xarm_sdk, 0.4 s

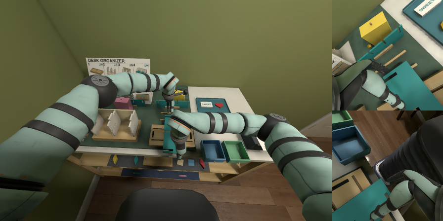R 356 -44 893, 54 11 -84, -82 -15 -55, 80, tips 12 -7 104, 18 86 105, 3 85 106. L 547 -8 893, -54 -10 -84, -82 -15 54, 80, tips 12 7 104, 18 -86 105, 4 -85 105. Base. Camera 132 3 1386, 66 3 -75, 4 -100 0
right.set_servo_cartesian([356.0, -44.0, 892.6, -146.6, 0.4, -79.1])
right.set_gripper_position(840)
right.move_thumb(12.2, -6.7, 104.3)
right.move_index(17.6, 85.6, 105.4)
right.move_middle(3.5, 85.4, 105.8)
left.set_servo_cartesian([547.3, -8.3, 892.8, 147.0, 0.1, -79.5])
left.set_gripper_position(841)
left.move_thumb(12.5, 6.7, 104.4)
left.move_index(17.8, -85.7, 105.4)
left.move_middle(3.6, -85.5, 105.3)
base.move(0.0, 0.0, 0.0)

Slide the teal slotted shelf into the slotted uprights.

right.set_servo_cartesian([362.8, -67.1, 902.5, -146.7, 0.3, -64.9])
right.move_thumb(12.3, -6.8, 104.3)
right.move_index(17.7, 85.7, 105.5)
right.move_middle(3.5, 85.2, 105.8)
left.set_servo_cartesian([540.8, 15.8, 903.5, 147.0, 0.1, -64.9])
left.set_gripper_position(839)
left.move_thumb(12.6, 6.6, 104.9)
left.move_index(17.7, -85.9, 105.3)
left.move_middle(3.7, -86.0, 105.4)
base.move(0.1, -0.2, 0.0)
